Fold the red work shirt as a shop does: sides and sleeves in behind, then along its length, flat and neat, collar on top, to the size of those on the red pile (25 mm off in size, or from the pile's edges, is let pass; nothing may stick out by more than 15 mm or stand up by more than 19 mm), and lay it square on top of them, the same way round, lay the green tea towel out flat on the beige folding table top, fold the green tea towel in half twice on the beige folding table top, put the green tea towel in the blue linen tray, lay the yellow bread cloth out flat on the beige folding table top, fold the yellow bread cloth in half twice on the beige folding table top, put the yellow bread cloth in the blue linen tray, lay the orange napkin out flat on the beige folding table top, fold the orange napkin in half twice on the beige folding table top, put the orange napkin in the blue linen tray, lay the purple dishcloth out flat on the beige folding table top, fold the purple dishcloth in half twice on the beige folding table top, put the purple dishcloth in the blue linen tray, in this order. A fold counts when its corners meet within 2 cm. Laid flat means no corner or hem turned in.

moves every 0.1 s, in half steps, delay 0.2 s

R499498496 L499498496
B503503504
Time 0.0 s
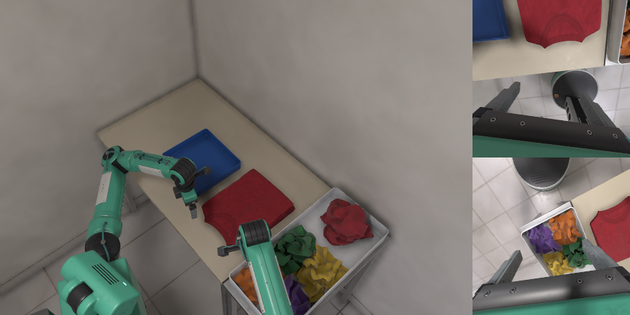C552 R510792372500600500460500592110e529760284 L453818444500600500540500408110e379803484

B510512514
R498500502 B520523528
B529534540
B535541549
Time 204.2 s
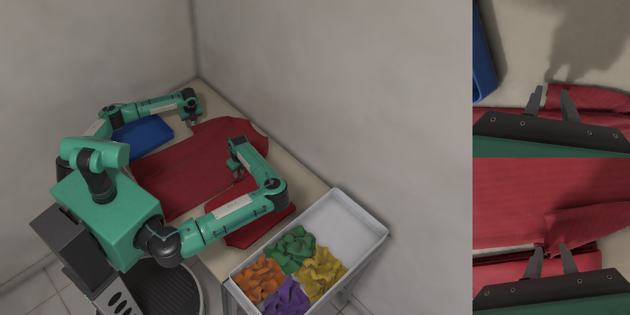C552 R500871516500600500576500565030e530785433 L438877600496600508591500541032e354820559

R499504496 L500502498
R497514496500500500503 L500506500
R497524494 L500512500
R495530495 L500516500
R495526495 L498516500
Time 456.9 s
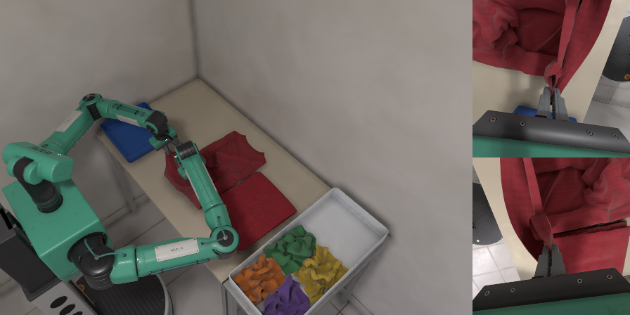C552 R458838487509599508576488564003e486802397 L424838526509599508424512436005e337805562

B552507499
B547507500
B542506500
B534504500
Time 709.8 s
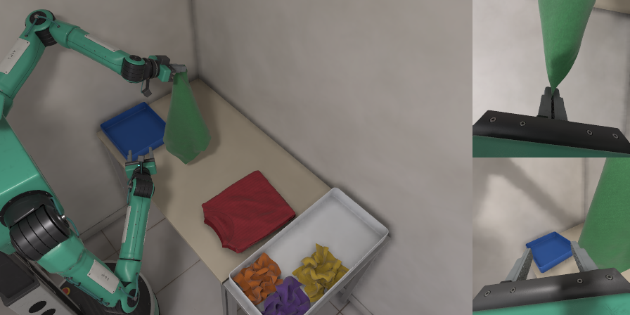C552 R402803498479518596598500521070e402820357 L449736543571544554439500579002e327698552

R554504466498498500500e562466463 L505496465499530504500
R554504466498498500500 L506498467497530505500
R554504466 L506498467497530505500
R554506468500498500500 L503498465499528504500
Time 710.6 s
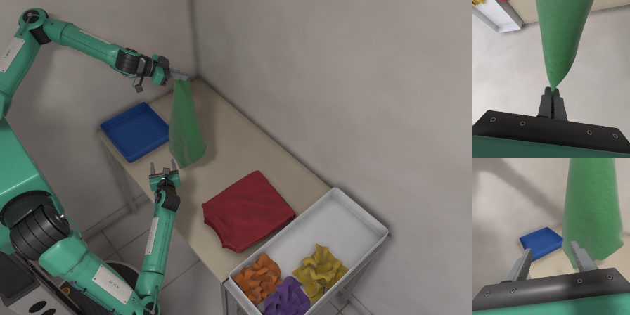C552 R425806484477519595597500524070e423807341 L452736529584551520477499597002e320698554

R554508468500498500500 L504498467499530504500
R551506471498498500500 L500498468499530504500e503488495
R547506473498498500500 L498498468496530503500
R543506476500498500500 L494498471498528500500
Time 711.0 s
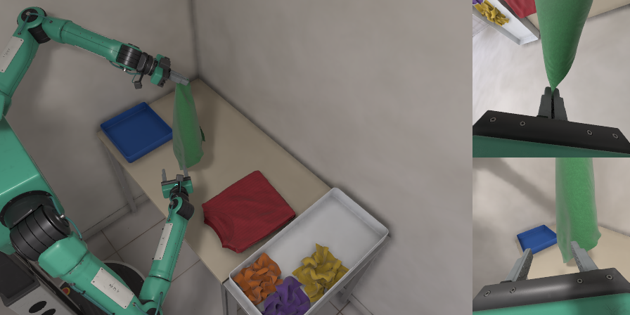C552 R437808478476520595597500525070e426803336 L453736523584554502498499600002e320697554

R540508480502496500500 L491500475498528498500
R536510483 L489498475497530496500
R534510485500498500500 L489498475495530495500
R531512488500496500500 L487498478497530492500
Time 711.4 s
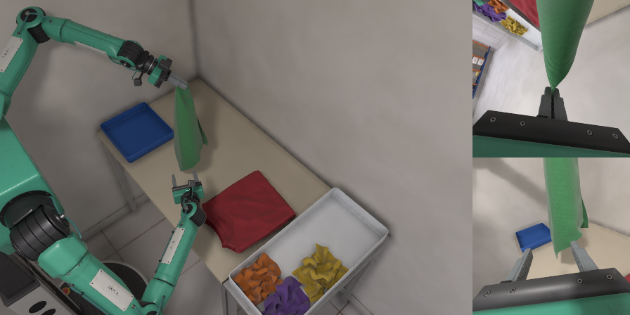C552 R448810473473520594596500527070e427802334 L452736516582554481522501598002e318699555

R533510489 L487498478497530492500
R533510489502498500500 L485500478497530494500
R533510487502498500500 L487500476497528494500
R532510486502496500500 L487498476497528494500
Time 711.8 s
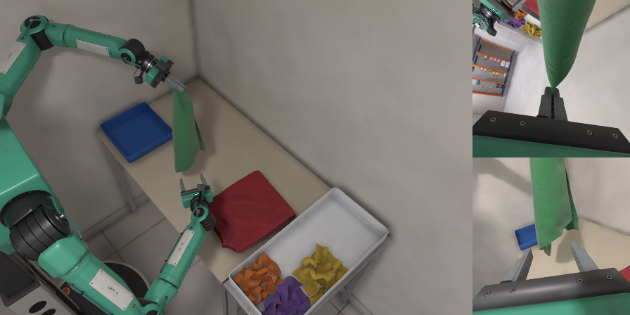C552 R454812471471519594596500529070e427802335 L451736513579550465539502592002e317707557

R532510486 L487498476497530492500
R533512487500496500500 L485498476497530492500
R533512487 L487498478497530494500
R535510487502498500500 L487498478497528494500
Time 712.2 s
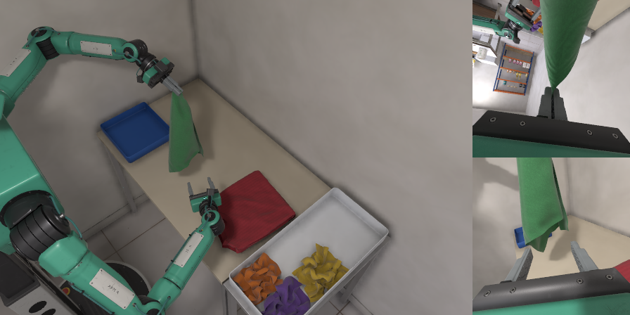C552 R462815468469518593595500532070e428802338 L448736507571545446559501580002e318722558

R531510488502498500500 L487498478497526494500
R523508489 L487498482497522494500
R515504494500498500500 L492498487497516496500
R508502497 L493498491498510498500
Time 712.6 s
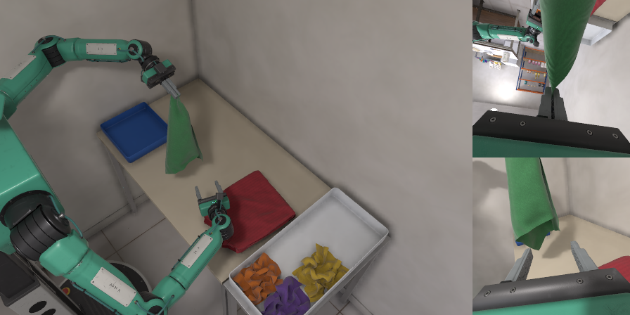C552 R468817466467517593594500533070e429802340 L446736504563542434572500569002e320728558

L495496495500506500500
R498500498
R498498498
hold
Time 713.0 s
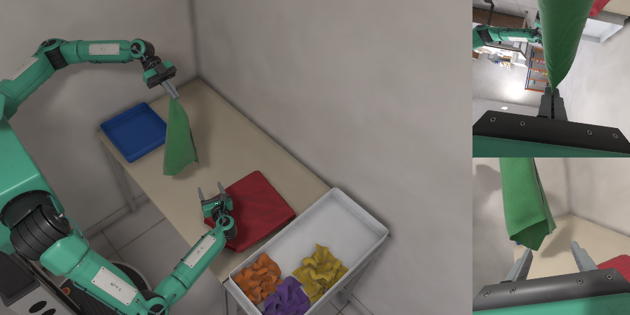C552 R470818465466517593594500534070e430802341 L445736502559540430577500564002e322731557

hold
hold
R496498501 L496500501
R496498503 L494500503
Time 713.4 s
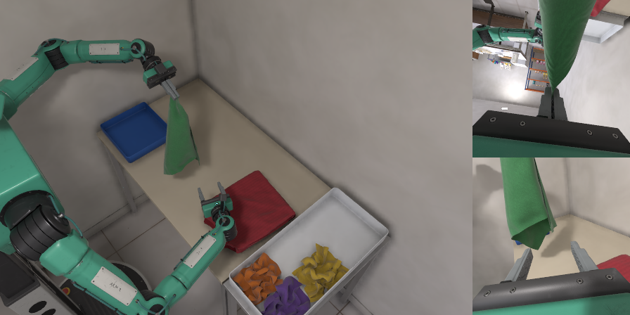C552 R470818465467517593594500534070e430802341 L445736502559541430576500564002e323730557

hold
hold
hold
hold
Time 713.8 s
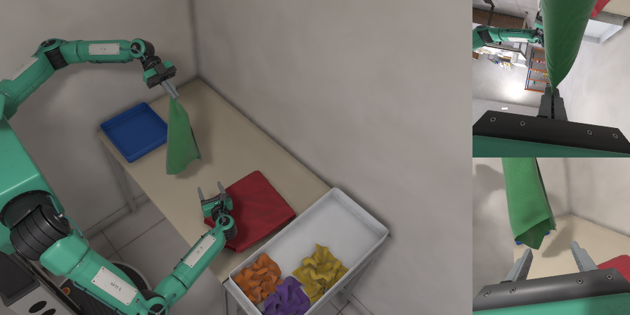C552 R470818465467517593594500534070e430802341 L445736503559541430576500564002e322731557

hold
hold
hold
hold
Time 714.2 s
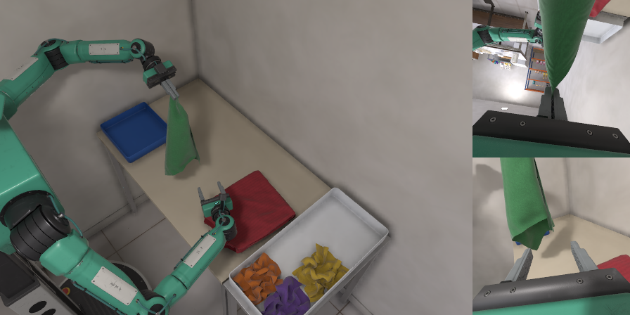C552 R470818465467517593594500534070e430802341 L445736503559541430576500564002e322731557

hold
hold
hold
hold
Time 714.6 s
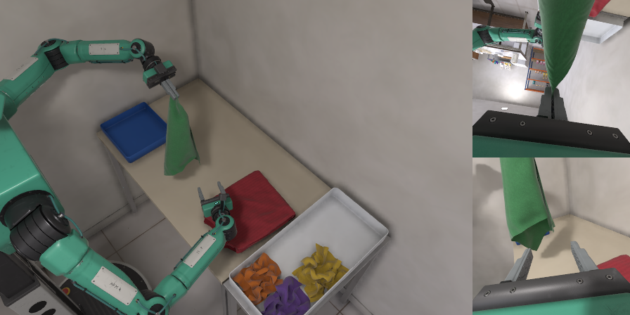C552 R470818465467517593594500534070e430802341 L445736503559541430576500564002e322731557

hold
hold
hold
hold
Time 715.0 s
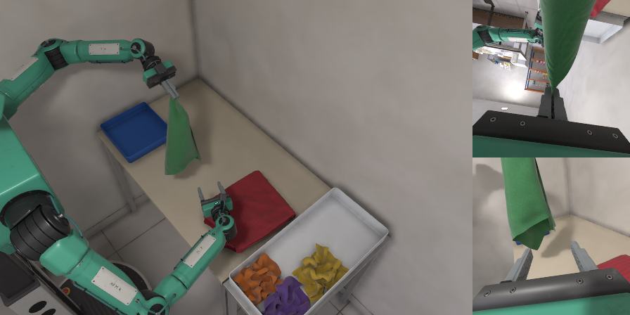C552 R470818465467517593594500534070e430802341 L445736503559541430576500564002e322731557

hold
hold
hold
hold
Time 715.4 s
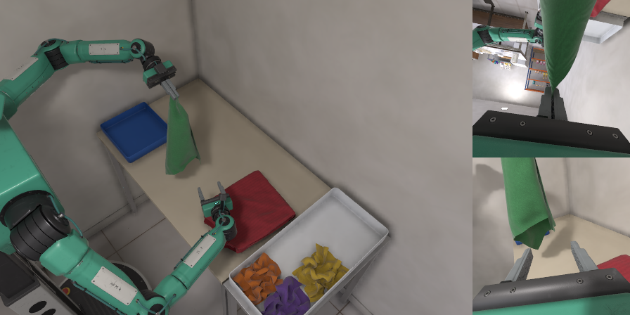C552 R470818465467517593594500534070e430802341 L445736503559541430576500564002e322731557

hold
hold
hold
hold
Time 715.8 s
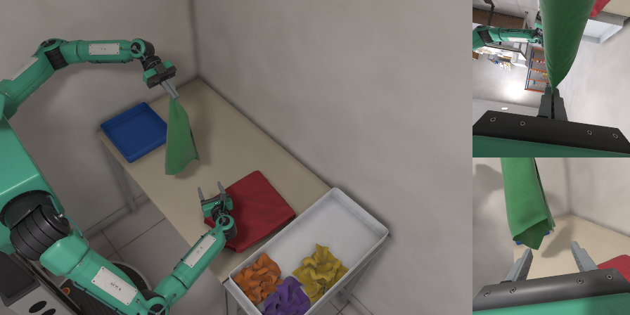C552 R470818465467517593594500534070e430802341 L445736503559541430576500564002e322731557

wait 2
R495500505500500500503
R492502513502502500492
R486504528502504502500
R481508539502504502483
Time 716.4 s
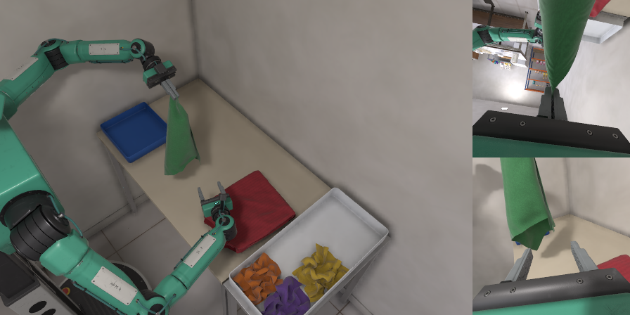C552 R470819466467517593594500534073e430803342 L445736503559541430576500564002e322731557

R477510552504506501500
R476512558504508501492
R474514562504508501500
R474512560506508499494
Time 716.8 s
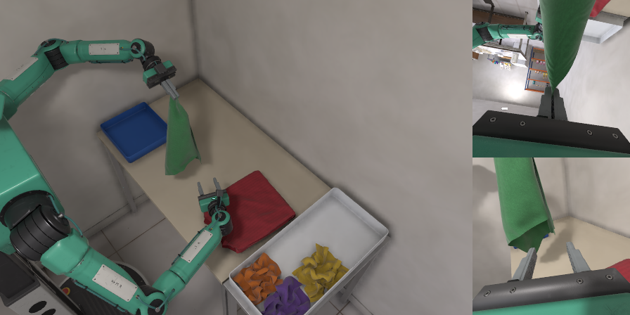C552 R466821475470514594595500530046e427806349 L445736503559541430576500564002e322731557

R476512558506508499500
R479510551504506501500
R484506545
R485504540500502500500
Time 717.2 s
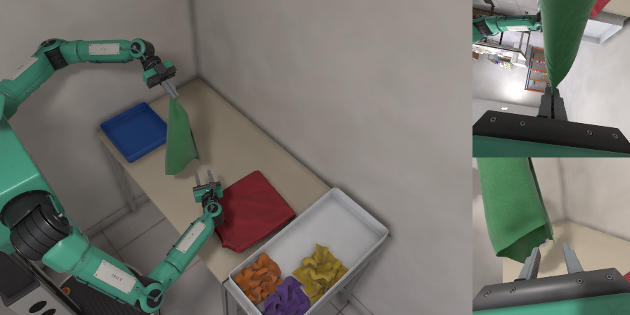C552 R462824487475511596597500526040e424809356 L445736503559541430576500564002e322731557

R489502536
R488500534
R490500534
R490502532
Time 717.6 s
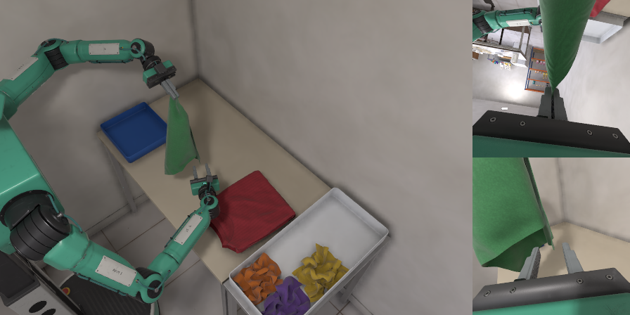C552 R459825497476510597597500524040e423811365 L445736503559541430576500564002e322731557

R490502528
R491502523
R494500517
R495498509
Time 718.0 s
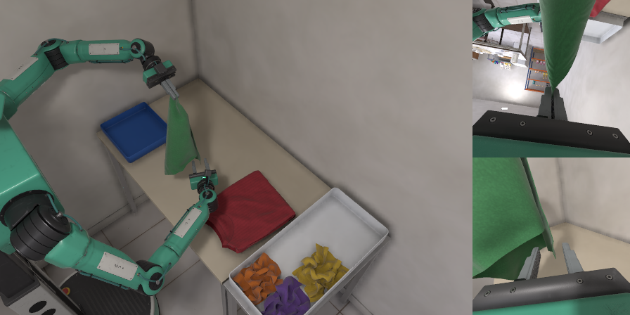C552 R457826503476510597597500524040e422811371 L445736503559541430576500564002e322731557

R496498503
hold
hold
hold
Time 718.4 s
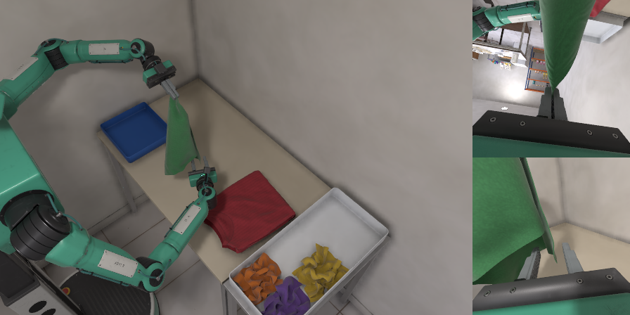C552 R457826506476510597597500524040e422811372 L445736503559541430576500564002e322731557

hold
R500498498
hold
hold
hold
R500496498500500500460
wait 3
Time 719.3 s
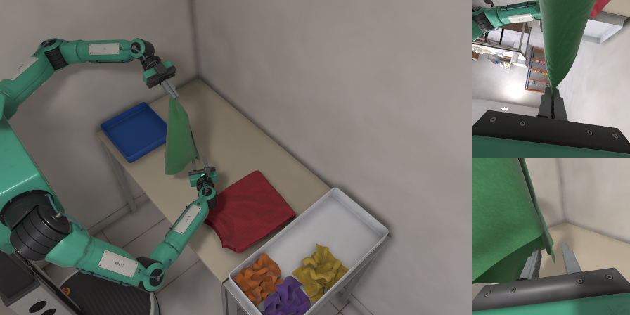C552 R457826505476510597597500524015e423811372 L445736503559541430576500564002e322731557

hold
hold
hold
hold
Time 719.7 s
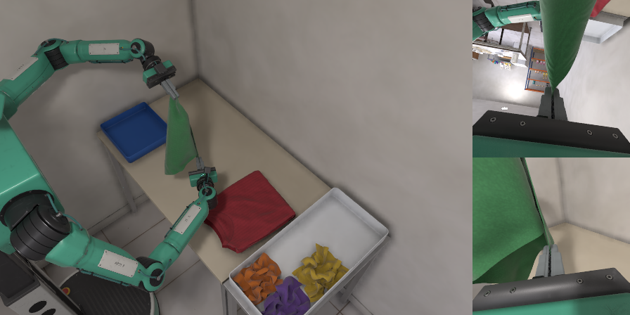C552 R457826505476511597597500524002e423811372 L445736503559541430576500564002e322731557

hold
hold
hold
hold
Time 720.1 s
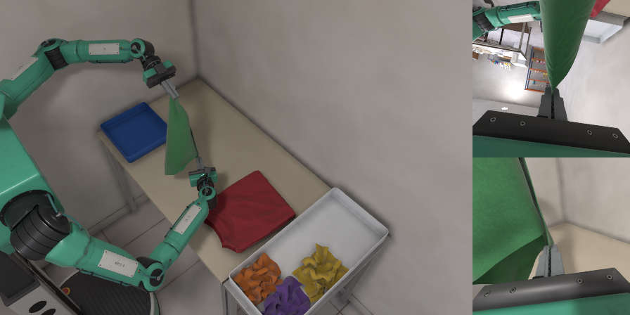C552 R457826505476511597597500524002e423811372 L445736503559541430576500564002e322731557

hold
R497494496498500498500 L494498503502502500500
R499490494496498499500 L491500507506504503500
R503484490490496497500 L486500518511508507500
R504480485485496496500e537480487 L481502525515512508500
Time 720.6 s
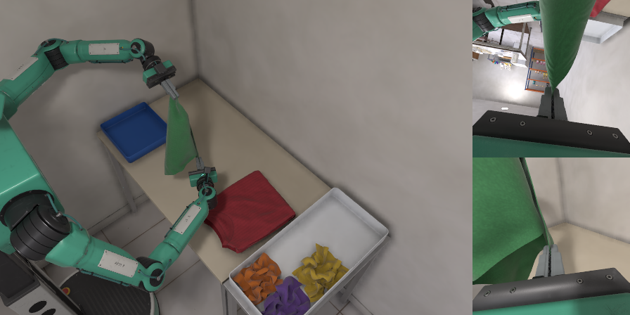C552 R457826505476511596597500524002e423810372 L445736503559541430577500564002e322731557

R507472481481494493500 L476504534519514509500e508472499
R507468481479492491500 L473508538522516513500
R507466479477492491500 L471504542524518515500
R507470479475492493500 L469508543524518515500
